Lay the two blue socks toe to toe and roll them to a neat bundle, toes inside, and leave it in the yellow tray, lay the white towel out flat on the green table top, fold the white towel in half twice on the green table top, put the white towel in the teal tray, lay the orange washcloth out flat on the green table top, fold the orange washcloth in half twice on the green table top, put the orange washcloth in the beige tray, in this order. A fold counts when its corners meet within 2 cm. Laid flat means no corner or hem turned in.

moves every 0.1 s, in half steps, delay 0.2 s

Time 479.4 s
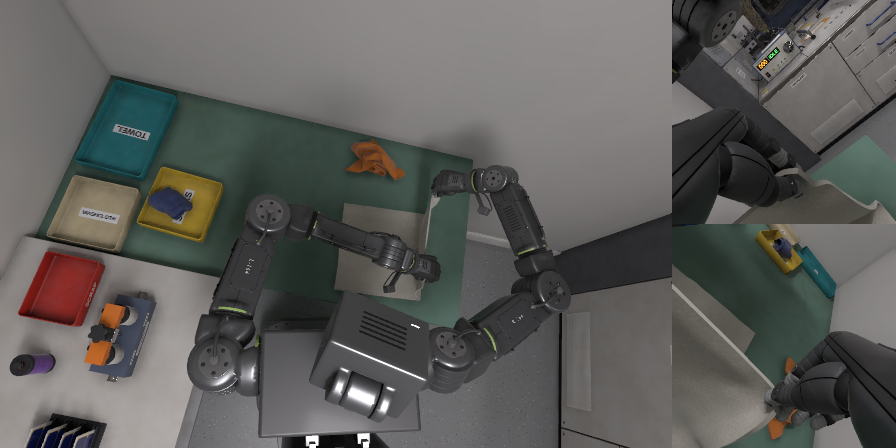C571 R601747355502600509403500523000t518541604i513551607m504533602r489539602l476540592e638701275 L588746291526597496405526515000t512469605i519458606m504457606r490462602l477461592e482698313

hold
hold
hold
hold
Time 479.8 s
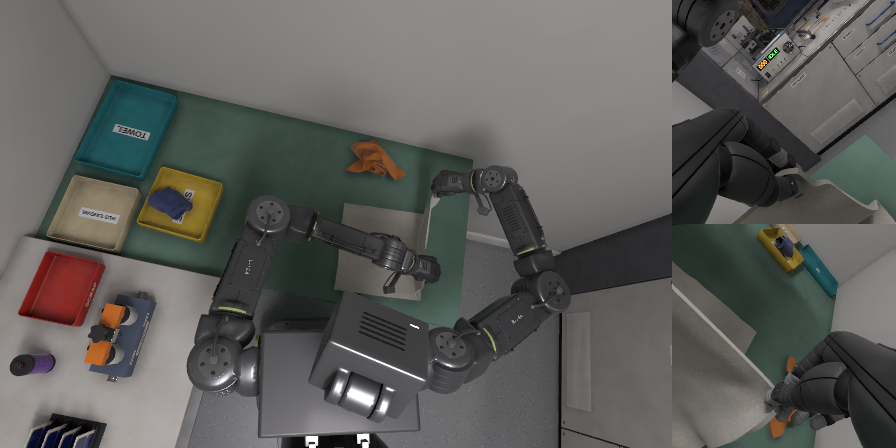C571 R601747355503600509403501523000t518541604i513551607m504533602r489539602l476540592e637701275 L588746291526596496405526515000t512469605i519458606m504457606r490462602l477461592e482699313

hold
hold
hold
hold
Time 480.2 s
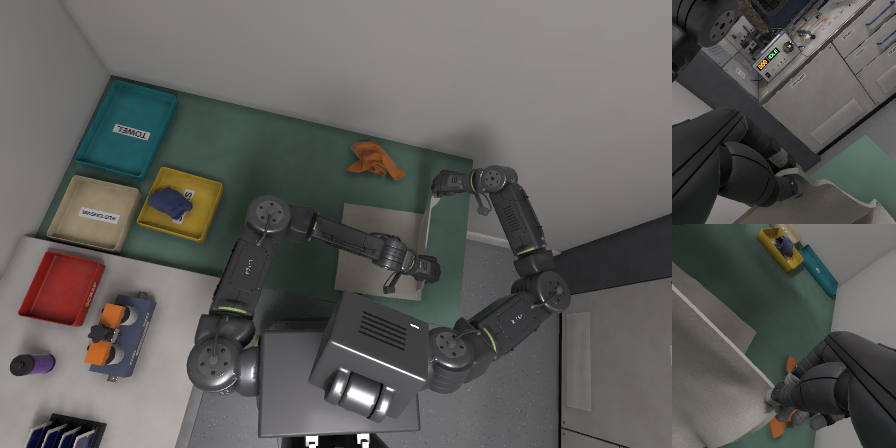C571 R601747355503600509403500523000t518541604i513551607m504533602r489539602l476540592e637701276 L588746291526596496405526515000t512469605i519458606m504457606r490462602l477461592e482699313

hold
hold
hold
hold
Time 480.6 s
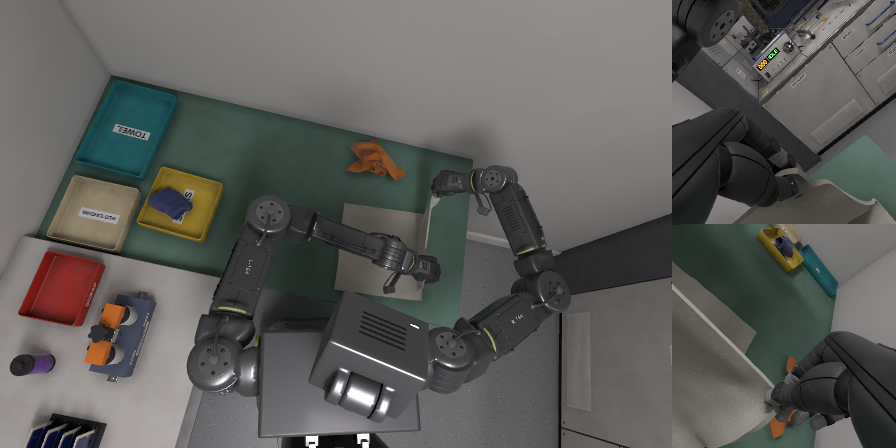C571 R601747355503600509403500523000t518541604i513551607m504533602r489539602l476540592e637701276 L588746291526596496405526515000t512469605i519458606m504457606r490462602l477461592e482699313

hold
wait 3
R473502497502500496500 L479504494499500493500e472530498
R448506497503498492500 L459508493498498489500e446556496
R429510497504496489500 L444512493498496486500
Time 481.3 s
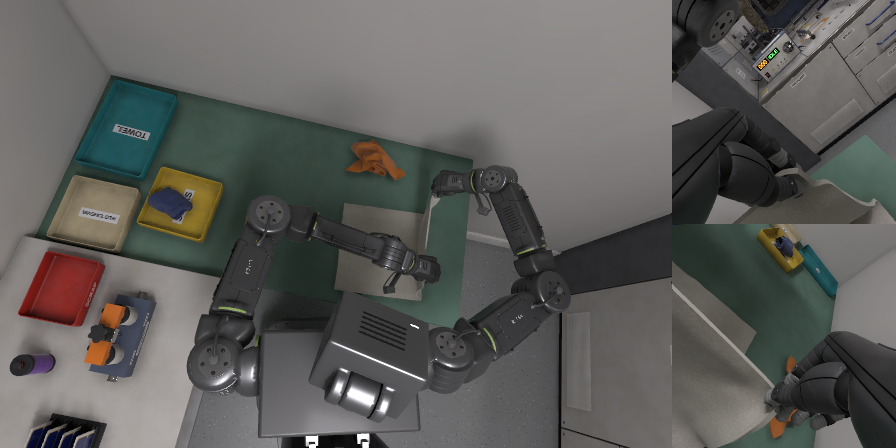C571 R601747355503600509403501523000t518541604i513551607m504533602r489539602l476540592e637701276 L588746291526596496405526515000t512469605i519458606m504457606r490462602l477461592e482699313

R421512497504496486500 L438514492498496486500
R421514497504496486500 L438516492498496483500
R424516497505496488500 L440518491497496484500
R425518496505496488500 L441520493497496484500
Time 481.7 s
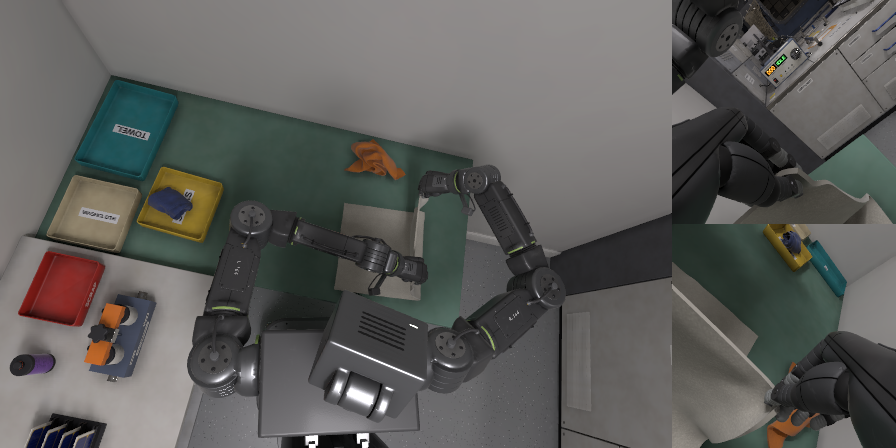C571 R591749355509599510403506522000t518541604i513551607m504533602r489539602l476540592e636702278 L580748291534594496407534514000t512469605i519458606m504457606r490462602l477461592e472708312

R428518496505494488500 L442522494497496484500
R429520497504494486500 L444524496498498483500
R431522499504496486500 L442526497498498483500
R435524501504498486500 L443528499498498486500
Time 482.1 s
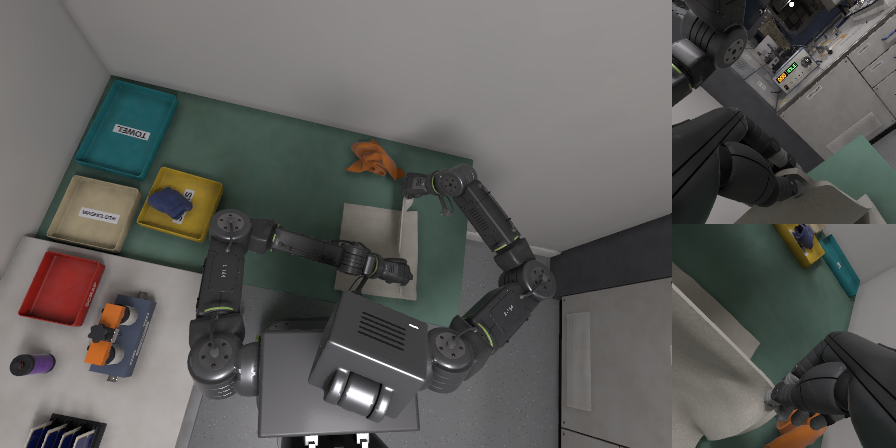C571 R580752355515598513403513519000t518541604i513551607m504533602r489539602l476540592e633704282 L571751290542591495410542511000t511468605i519458606m504457606r490462602l477461592e460715309

R436528499505498485500 L445528497498498486500
R436528499505498485500 L448530497498498486500
R438532498504498486500 L449532496498498486500
R439534500504500486500 L449536499498498486500
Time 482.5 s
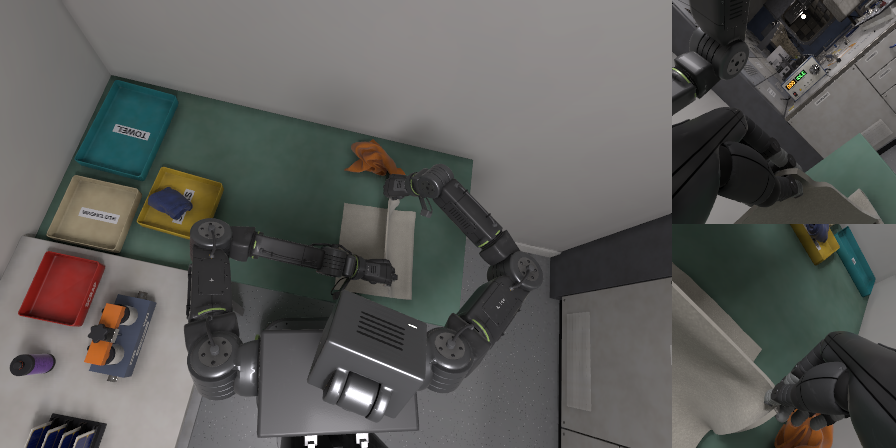C571 R570756355523596515404520518000t518541604i513551607m504533602r489539602l476540592e628707287 L562755290550587495414550510000t511468605i519457606m504457606r490462602l477461592e449720305

R443538499503500485500 L449538502498498486500
R446540499504500483500 L449542502500498484500
R450544501505500485500 L449546499500500484500
R450544501505500485500 L449548499498500486500
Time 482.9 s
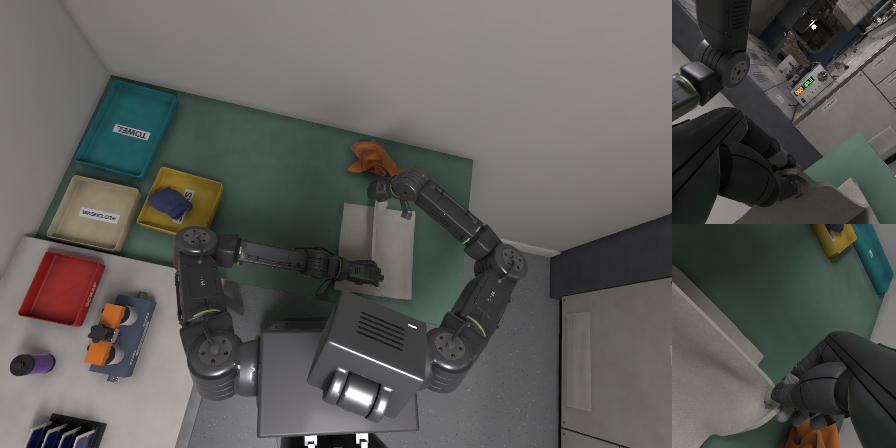C571 R561762355531594516406528518000t518541604i513551607m504533602r489539602l476540592e622710293 L555761291557582495418557508000t511468605i519457606m504457606r490462602l477461592e440722301

R454544502504498486500 L453548498498500486500
R466530500504498489500 L467534499
R480518501 L480520499
R492506499
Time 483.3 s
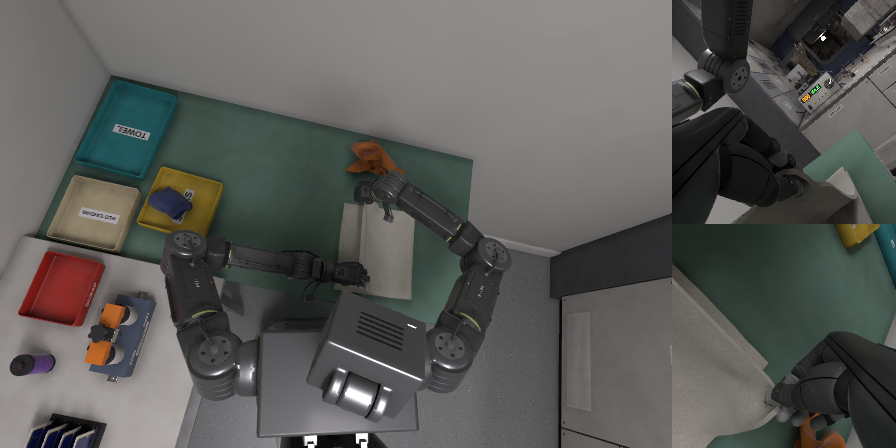C571 R553769356538591518408535518000t518541604i513551607m504533602r489539602l476540592e614714297 L547768291563577495423564507000t511468605i519457606m504457606r490462602l477461592e434722298

hold
hold
hold
R493498501500502497500 L500500497499500498500
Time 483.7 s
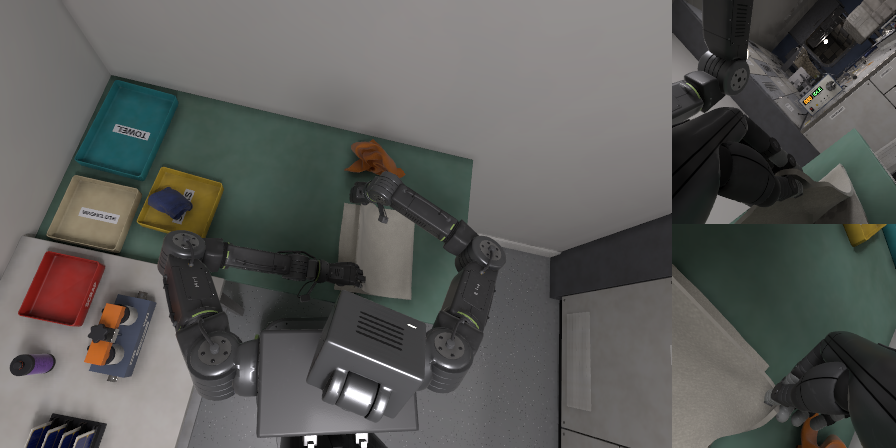C571 R552771356540590519409537518000t519541604i513551607m504533602r489539602l476540592e612715298 L546770291565576494424565507000t511468605i519457606m504457606r490462602l477461592e433722298

R489500502502502493500 L499500496500498497500
R484502503502502490500 L497502497499498496500
R481506503502504487500 L495504497
R481508503502504487500e470494520 L493506498499500496500
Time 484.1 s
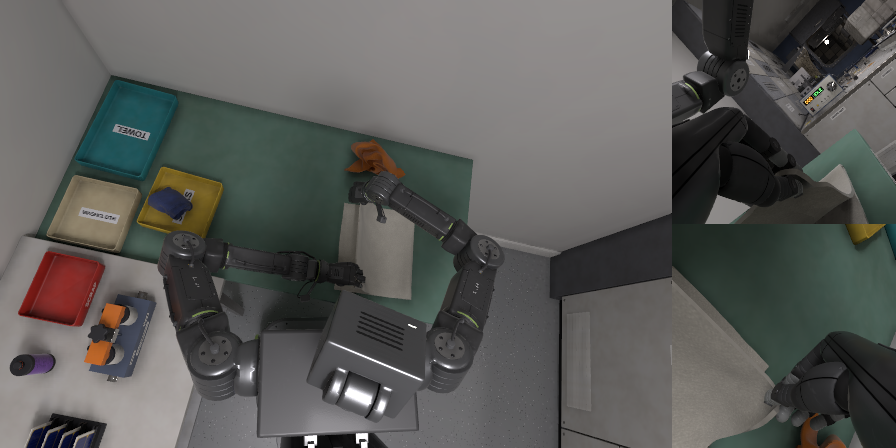C571 R551771356542589519410539519000t519541604i513551607m504533602r489539602l476540592e611715299 L546770291565576494425565507000t511468605i519457606m504457606r490461602l477461592e433722298

R481510503502504487500 L493510498
R483514502501504486500e467488523 L493514498500500494500
R483520502501504486500 L490522498500500494500
R483530502500504484500e461488525 L486530499500500494500
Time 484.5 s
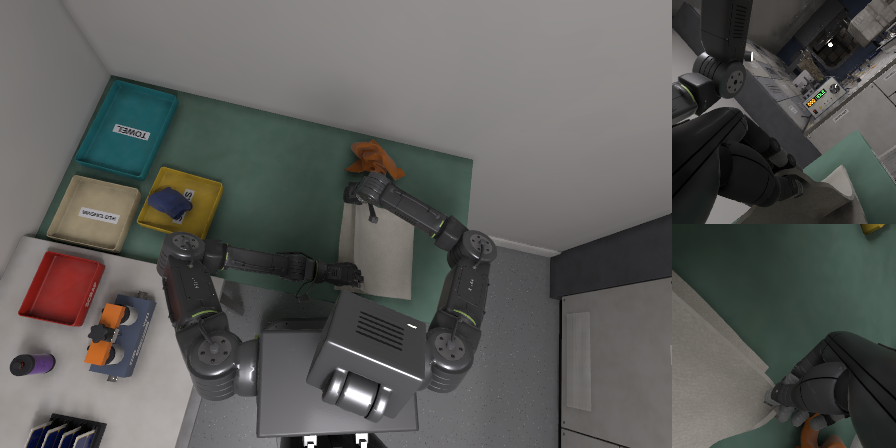C571 R548772357548586518413545521000t519541604i513551607m504533602r489539602l476540592e607715302 L545772291567574494426567507000t511468605i519457606m504457606r490461602l477461592e432722297

R481538503501504483500e457488527 L483536499500500494500
R483542504501504483500 L483540499500500494500
R484542503503504485500 L482542497500500494500
R486540502501504486500 L485540497499500493500
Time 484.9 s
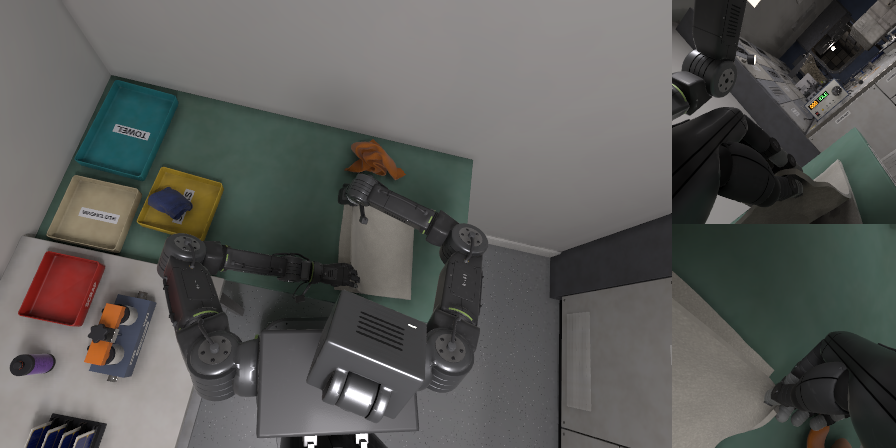C571 R546777357556581517418552522000t519541604i513551607m504533602r489539602l476540592e601714305 L543776292570572494429570507000t511468605i519457606m504457606r490461602l477461592e433723296

R487536500501504486500 L486538496
R487534500501504486500 L486534496498500494500
R487530500500504487500 L489534496499500496500
R487528500501504489500e457506508 L489532496500500494500
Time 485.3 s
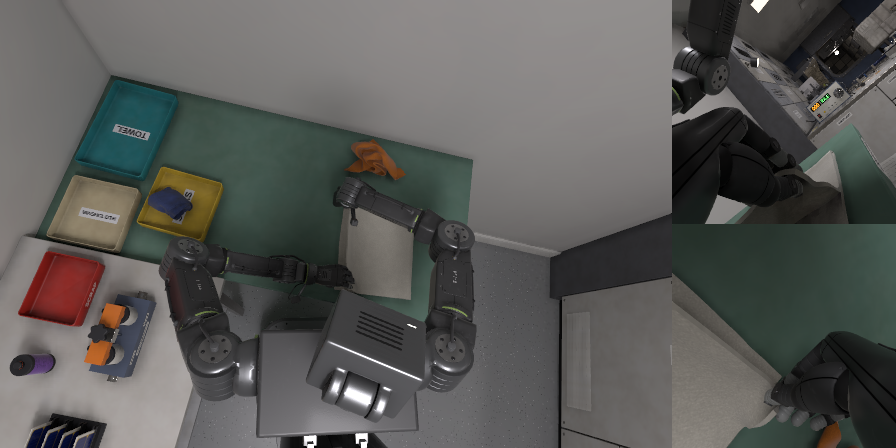C571 R544784358563576515423559524000t519541604i513551607m504533602r489539602l476540592e594715307 L540783292572569494431572506000t511468605i519457606m504457607r490461602l477461592e433726295

R490526501501504489500 L490530495500500494500
R494518500 L493522495
hold
hold
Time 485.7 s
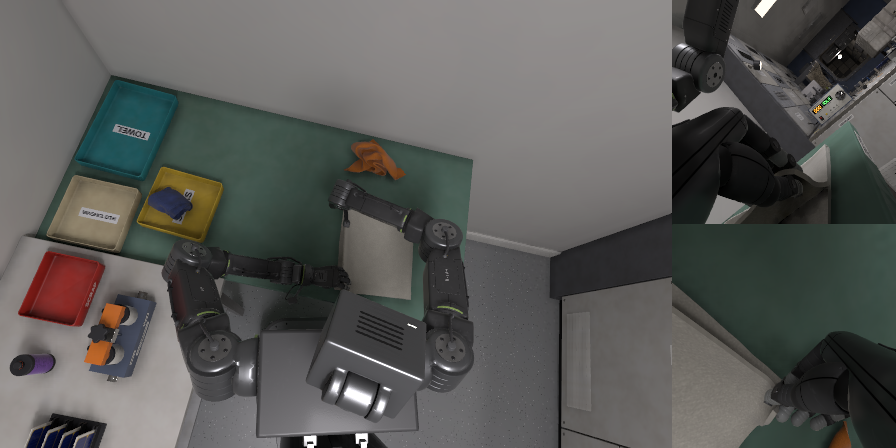C571 R542788358568572514427564526000t519541604i513551607m504533602r489539602l476540592e588717309 L538788292574567494434575506000t511468605i519457606m504456607r490461603l477461592e435728294

R500500500 L502500496
hold
hold
R507472496501498504500e518468511 L512472495500500503500
R515448493501498507500 L520446493
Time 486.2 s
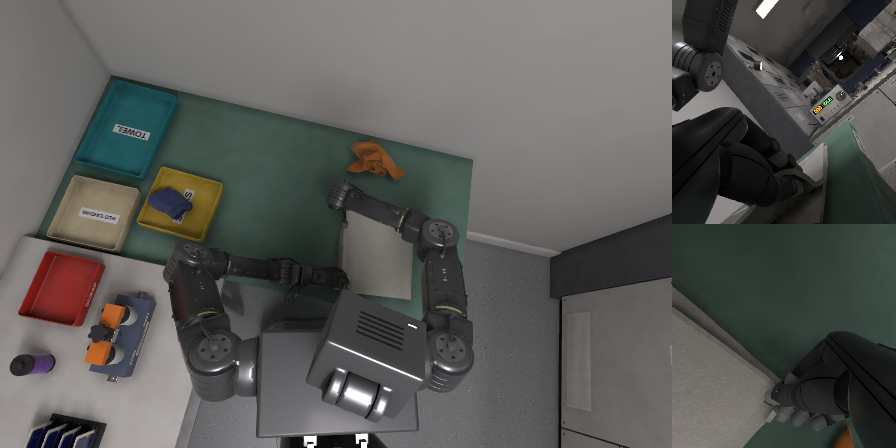C571 R542789358569571513428565526000t519541604i513551607m504533602r489539602l476540592e586717309 L538789292575566494434575506000t511468605i519457606m504456607r490461603l477461592e435729293

R520432493501496510500e550446509 L526432491500500506500
R520434493500496513500e548448506 L528434489500500506500
R516446494500496513500 L522446489501500507500
R510460494502498511500e533464501 L515460490
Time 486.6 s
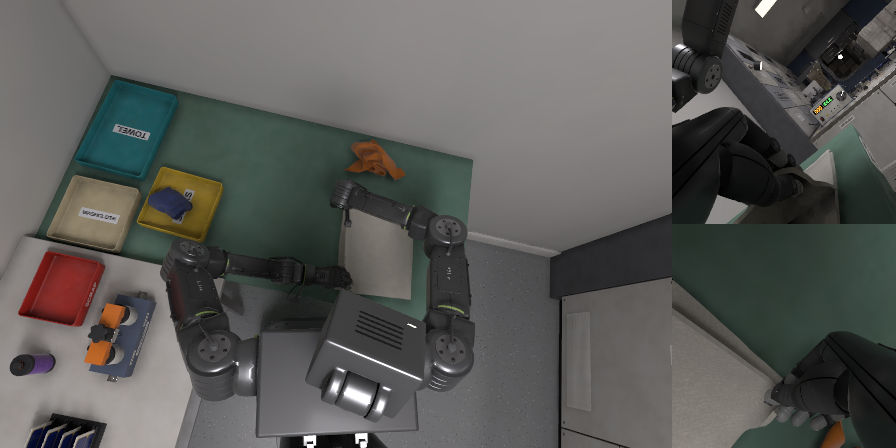C571 R543783357567573515426562525000t519541604i513551607m504533602r489539602l476540592e591712310 L540783292574567494433574506000t511468605i519457606m504456607r490461603l477461592e434727294

R505478493 L509476489
R500490494 L505488490
R498502494498500501500 L501500492
R495508494 L498506491
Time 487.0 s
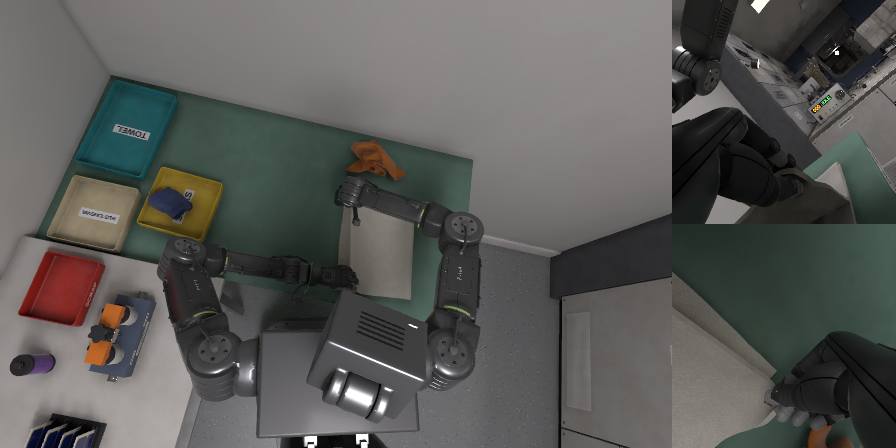C571 R545777356562577517422557524000t519541604i513551607m504533602r489539602l476540592e597706310 L542776290572570494431572506000t511468605i519457606m504456607r490461603l477461592e432725295

R493512495499500498500 L496512493
R493516498499502496500 L493516495499500498500
R492522499499502493500 L492522497
R490528501501502492500 L490528498499500496500
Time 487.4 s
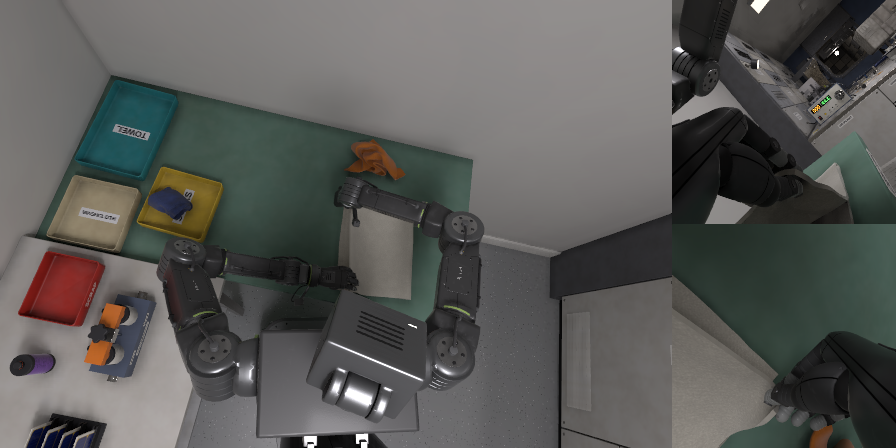C571 R544778355562577516422558524000t519541604i513551607m504533602r489539602l476540592e596706310 L542777290572570494431572507000t511468605i519457606m504456607r490461603l477461592e432725294

R489532502501504492500 L490534498
R487536503501504492500 L487538498500500494500
R487542503501502492500 L486544499
R487544503501502492500 L485544497499500496500
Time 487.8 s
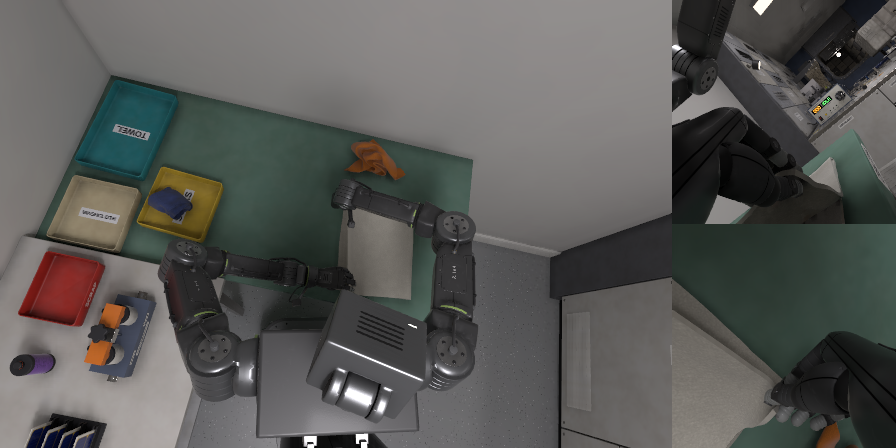C571 R542782356565575515425561525000t519541604i513551607m504533602r489539602l476540592e592708311 L541781290573568494432573506000t511468605i519457606m504456607r490461603l477461592e433726294

R491534502 L489534499
hold
L499508496
R500502500
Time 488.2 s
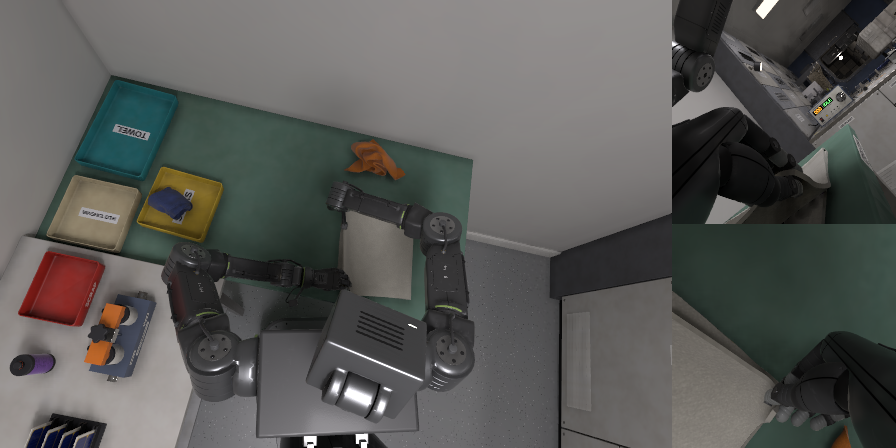C571 R541788356569572513428564526000t519541604i513551607m504533602r489539602l476540592e586712311 L538788290575566494434575506000t511468605i519457606m504456607r490461603l477461592e435729293

hold
hold
R501498502500500500500t497521490 Li497514494
Rt496511495i504486496m499506502r500505501l499504501 Lt503483493i498508497m499503497r499496500l499495501
Rt494493500i504497498m499518505r500510500l499512501 Lt502499498i498494500m499493499r499484502l499487501
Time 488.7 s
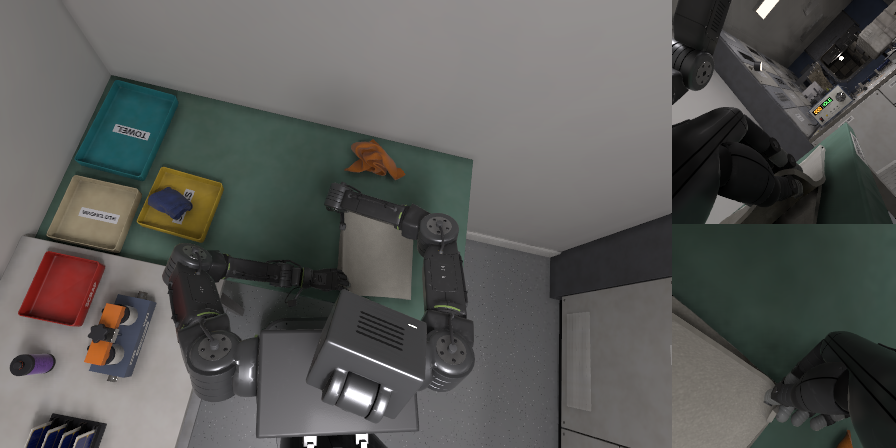C571 R540790356569571514428565526000t519541604i513551607m504533602r489539602l476540592e585712311 L538789290575566494434575506000t511468605i519457606m504456607r490461603l477461592e435730292

Rt493482500i502505498m499525504r500517500l500519500 Lt501510499i499485501m500485500r500484501l500483500
Rt491478500i502510499m500518501r500512500l501515499 Lt502512499i499483500m501486499r500486499l501484499
Rt495481499i501509498m500514499r501509500 Lt501512500i499485499r501493499l501491499
Rt499491500i501504499m500505499r501506500l501504499 Lt500505500i499494498m500497499r501495499l501495499
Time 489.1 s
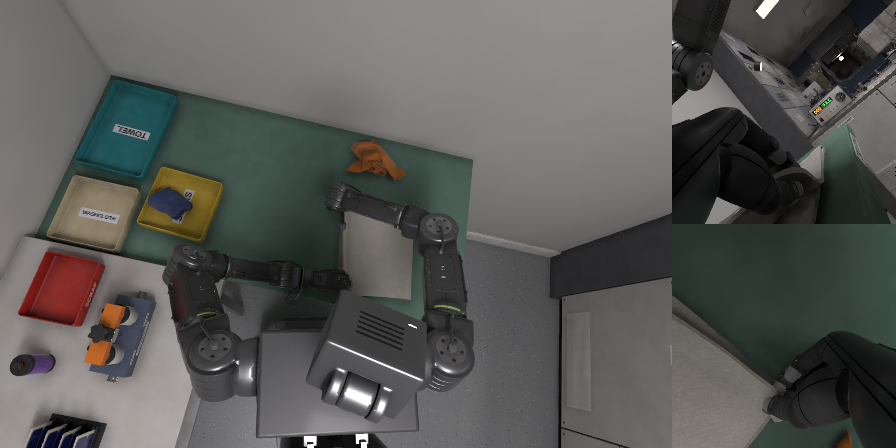C571 R540789357569571513428565526009t515531605i517553606m503552606r489551602l476554593e585712311 L538789290575566494434575506012t512472604i518450607m503446606r489447604l476447593e435730292

Rt500498500m500501500 Li500499499
Rt501502500i500499500 Ll500499500
hold
R500498497t500501500 L499498498
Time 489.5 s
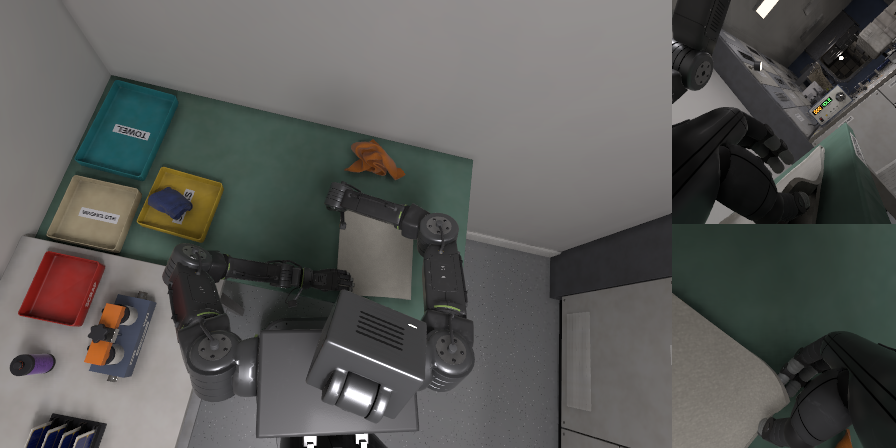C571 R540789357569571514428565526028t512519604i518559605m503559605r490559602l477560592e585712311 L538789290575566494434575506027t512480604i517441605m504441605r490441602l477439591e435730292

R496496495 L496496498
R490492495 L492492499
R484484493 L484488500
R475476492 L479482500
R471472491e482484510 L473476499
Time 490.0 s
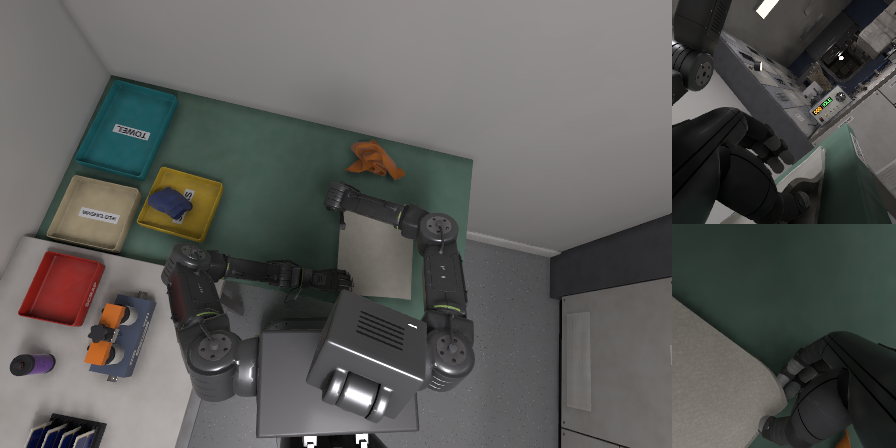C571 R539789356569571514428565526026t513520604i518559605m503559605r490559602l477561591e585712311 L537788290575566494434575506027t512480604i518441605m504441605r490441602l477439592e434729292

R468470490e478476514 L470472499
R471468491 L467470502
R475466492498502501500e483470514 L470470502501500502500
R482466497499508511500 L473470502501492510500
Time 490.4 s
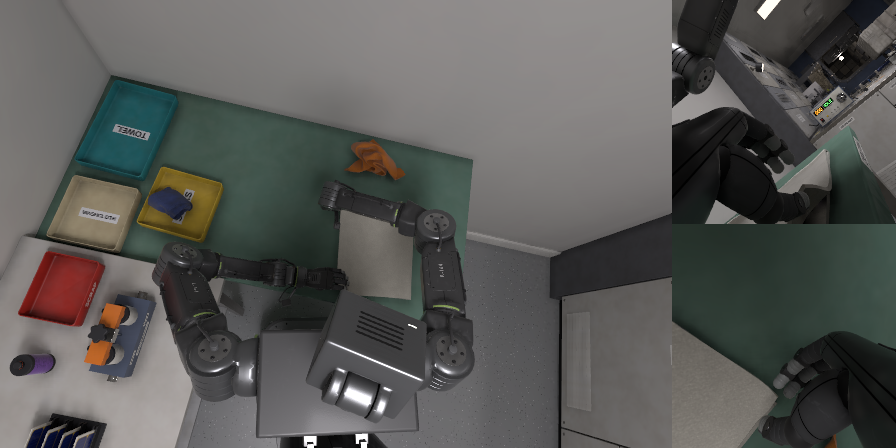C571 R535785355569571514428565526026t513520604i518559605m503559605r490559602l477561591e582710312 L533784290575566494434575506027t512480604i518441605m504441605r490441602l477439592e430726292

R489466502498516523500 L479468503500484521500
R492466507498522531500 L480464501496476530500
R496466511497524534500 L480464501497474534500
R498464513497524534500 L480462501496474535500
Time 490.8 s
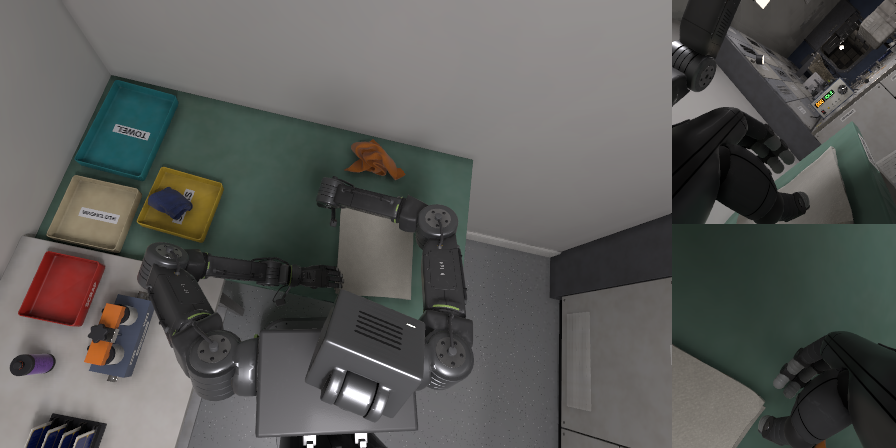C571 R532780355564576510425560529026t513520604i518559605m503559605r490559602l477561591e582706314 L529780291570571498429570502027t512480604i518441605m504441605r490441602l477439592e423722291

R499462517499526535500 L480460501497474537500
R502462517497526537500 L480460504497474537500
R503464519499524535500 L477462507499474535500
R505474515498518525500 L481472506498480525500
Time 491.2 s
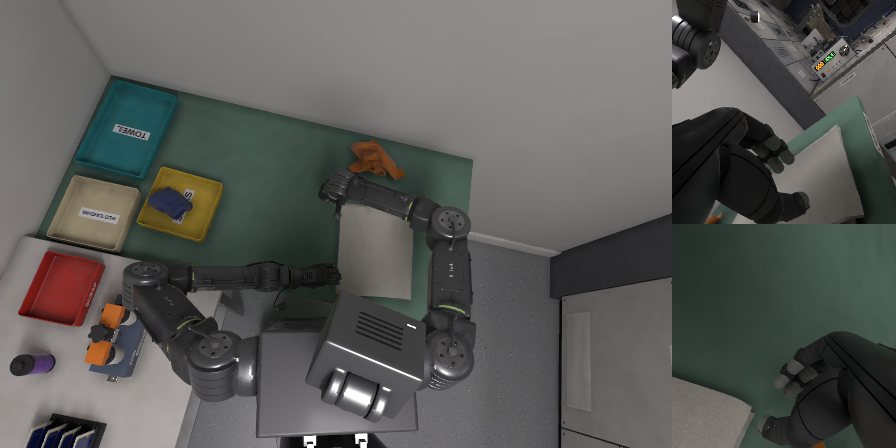C571 R530775357550587501420545539026t513520604i518559605m503559605r490559602l477561591e589705313 L525774292555584505417555489026t512480604i518441605m504441605r490440602l477439592e414724280

R505484509 L488484505
hold
L498498501501498502500
hold
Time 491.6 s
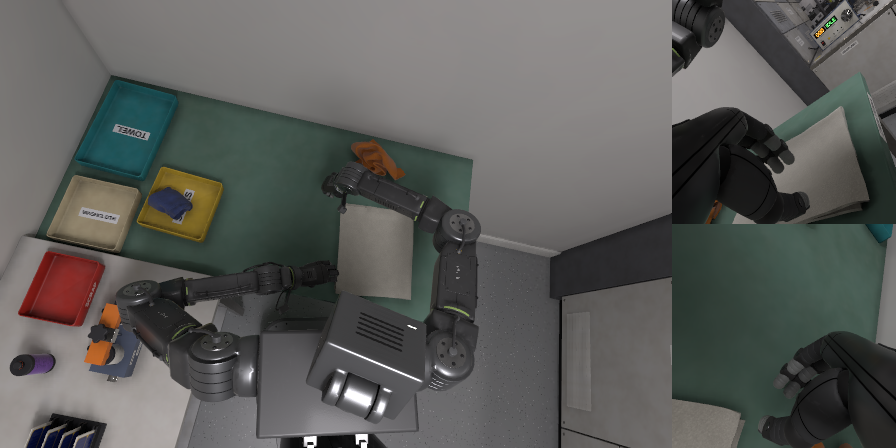C571 R530771359537593496418535546026t513520604i518559605m503559605r490559602l477561591e594705311 L523770294542590509412543480026t512480604i518441605m504441605r490440602l477439592e412729270

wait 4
L503498497
hold
hold
hold
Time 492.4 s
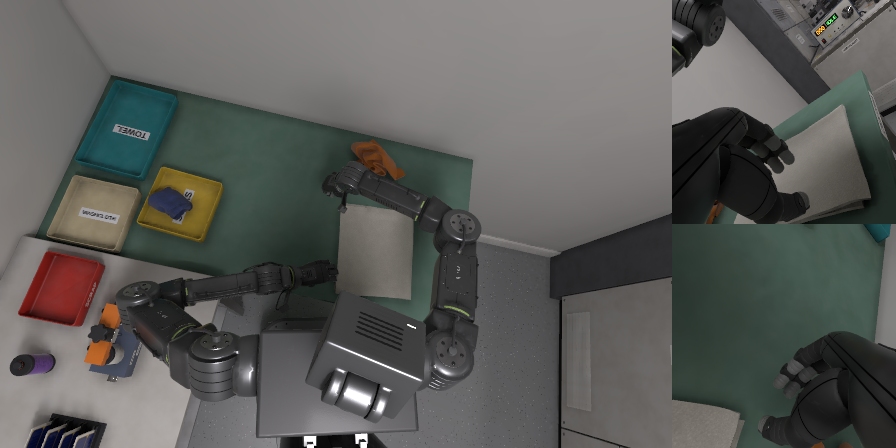C571 R530771359537593496419535546026t513520604i518559605m503559605r490559602l477561591e594705311 L522770294542590510412543480026t512480604i518441605m504441605r490440602l477439592e412730269

B499499500
B495494496
B486483489
B476472483
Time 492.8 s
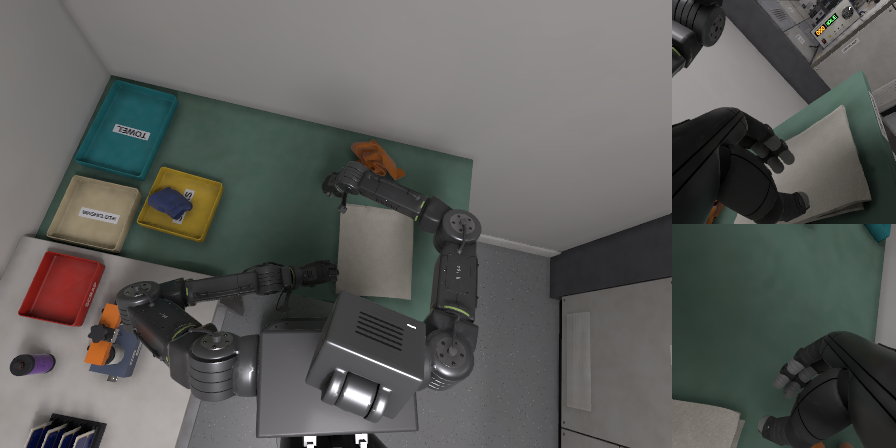C571 R531771359537593496419535547026t513520604i518559605m503559605r490559602l477561591e594705311 L523770294542590509412543480026t512480604i518441605m504441605r490440602l477439592e412730269

B469463478
B465458474
B463457473
B466460475
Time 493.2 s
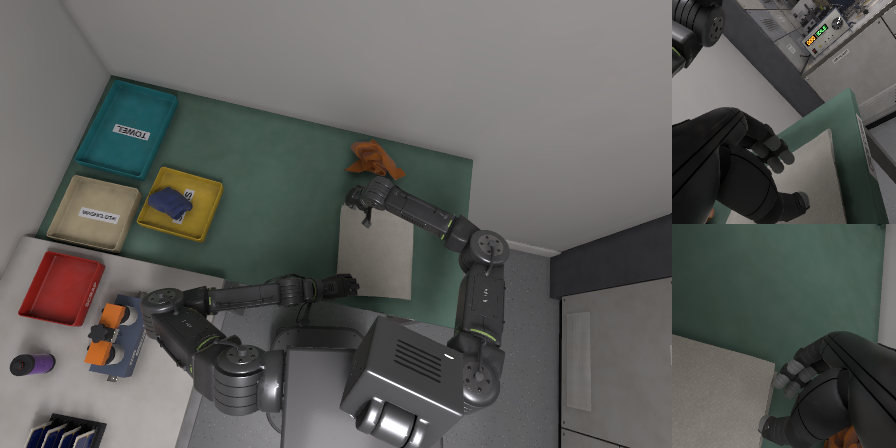C571 R552771347537593494421535551026t513520604i518559605m503559605r490559602l477561591e610705298 L540770282543590507411543485026t512480604i518441605m504441605r490440602l477439592e426730265

B472467479
B480476485
B489487492
hold
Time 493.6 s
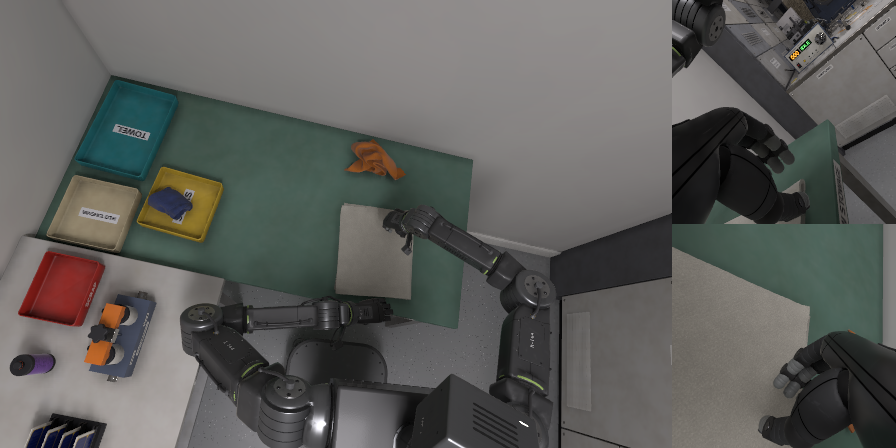C571 R578771330536593491425534557026t513520604i518559605m503559605r490559602l477561591e632705277 L562770266543590504410543492026t512480604i518441605m504441605r490440602l477439592e446730258

hold
hold
hold
hold
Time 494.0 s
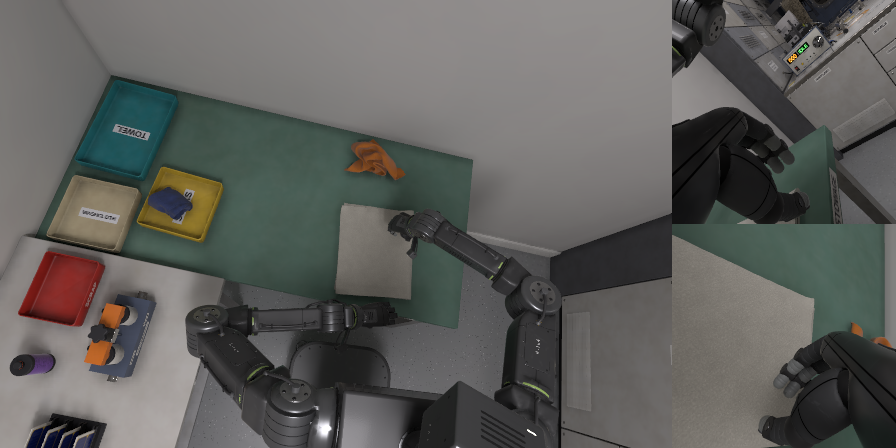C571 R579771329536593491426535557026t513520604i518559605m503559605r490559602l477561591e636705272 L563770265543590504410543492026t512480604i518441605m504441605r490440602l477439592e450730256

hold
L500500497
hold
hold
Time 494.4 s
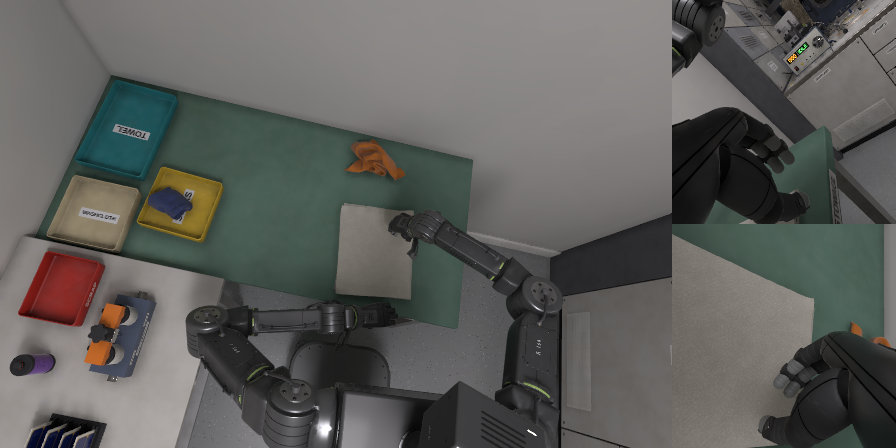C571 R580771329536593491426535557026t513520604i518559605m503559605r490559602l477561591e636705272 L563770265543590504410543492026t512480604i518441605m504441605r490440602l477439592e450730256

hold
hold
R504496507503512503500t500496500i500504500m500504500r500504500l500504500 L488494529498488504500t500504500i500496500m500496500r500496500l500496500
R507494520502524506500t500491500i500509500m500510500r500509500l500507500 L474490562497476508500t500510500i500490500m500491500r500491500l500491500
R509492529502532509500t500489500i500511500m500511500r500511500l500511500 L464486587495468512500t500511500i500489500m500489500r500489500l500489500
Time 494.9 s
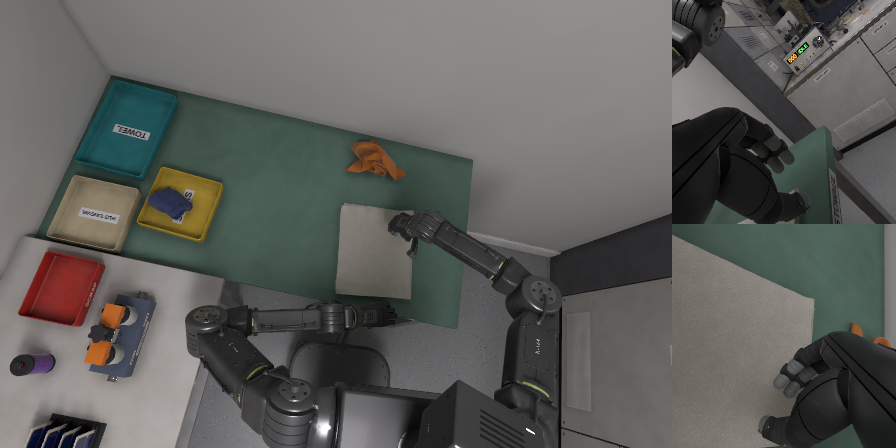C571 R580771329536593491426535557026t513520604i518559605m503559605r490559602l477561591e636705272 L563770265543590504410543492026t512480604i518441605m504441605r490440602l477439592e450730256

R509492532503536510500 L460484595493464514500
R509494532503536510500 L460486595493462514500
R510494531505538509500t500498500 L460490595493460514500
R509494529505538509500l500501500 L465494594495460515500
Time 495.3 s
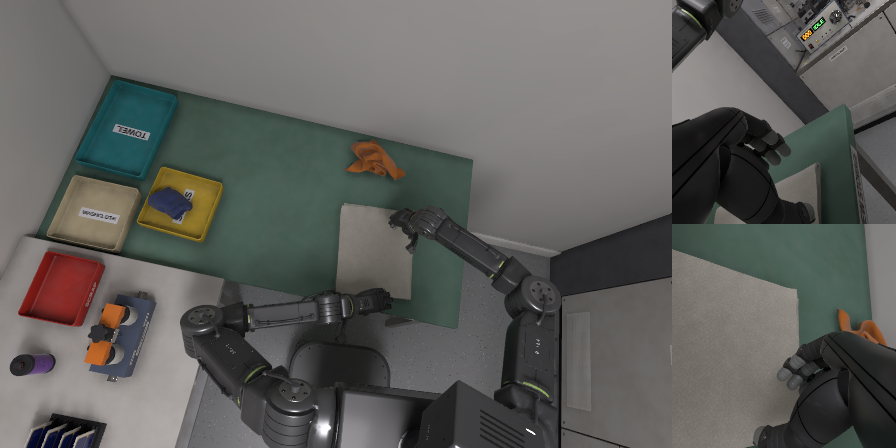C571 R581770333531594487434531568047t512510604i518569605m503569606r490570602l477571592e636706273 L558769276537593507410538478047t512490604i518431605m503430605r490430602l477428592e448728256

R509494526505538509500 L466494592495460515500
R511496525505538509500 L470496591495460515500
R512496524505538509500 L472496590495462515500
R511498522505538509500 L475496587495462515500
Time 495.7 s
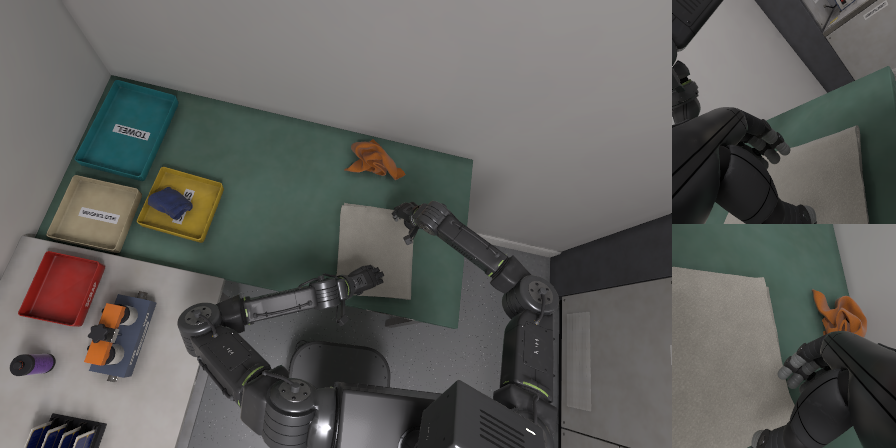C571 R582769337523596483448527581050t512508604i518570605m503570605r490571602l477573592e635707273 L552768292528596510414529458049t512492604i518430605m503429605r490429602l477428592e448727257

R510498521503536510500 L478498585495462515500
R511502519505532509500 L484498580493460514500
R514504520504528507500 L487496580493460514500
R517510520504526505500 L490498577492464512500e543504537
